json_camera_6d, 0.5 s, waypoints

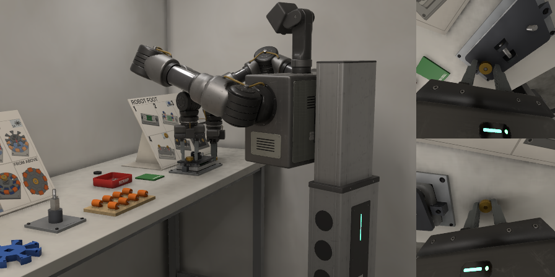R 24 78 2198, 1 99 16, 12 -15 98, 26. L -69 69 1988, 0 99 15, 99 -2 10, 37. Base. Camera 430, -1 -99 -15
{"right": {"position": [0.024, 0.078, 2.198], "rotation": [-0.992, -0.013, 0.124, 0.124, -0.155, 0.980], "gripper": 0.026}, "left": {"position": [-0.069, 0.069, 1.988], "rotation": [-0.103, -0.152, 0.983, 0.995, -0.020, 0.101], "gripper": 0.037}, "base": [0.000, 0.000, 0.000]}

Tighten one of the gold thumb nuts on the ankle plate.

{"right": {"position": [0.024, 0.078, 2.198], "rotation": [-0.992, -0.013, 0.124, 0.124, -0.155, 0.980], "gripper": 0.000}, "left": {"position": [-0.069, 0.069, 1.988], "rotation": [-0.104, -0.152, 0.983, 0.995, -0.020, 0.102], "gripper": 0.000}, "base": [0.000, 0.000, 0.000]}
